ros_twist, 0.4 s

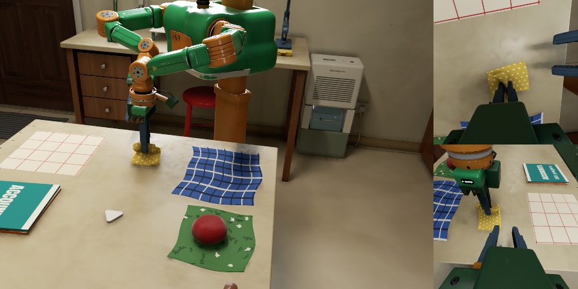R 354 100 80, 49 51 -71, 70 -71 -2, 28. L 370 200 34, -1 -2 -100, -72 -69 2, 6. Camera 796 1087 583, -53 -70 -48, -81 58 5

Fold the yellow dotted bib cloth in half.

right_twist: {linear: {x: 0.051, y: -0.064, z: 0.039}, angular: {x: 0.00, y: 0.00, z: 0.00}}
right_gripper: {position: 0.028}
left_twist: {linear: {x: -0.008, y: -0.002, z: -0.018}, angular: {x: 0.00, y: 0.00, z: -0.02}}
left_gripper: {position: 0.004}
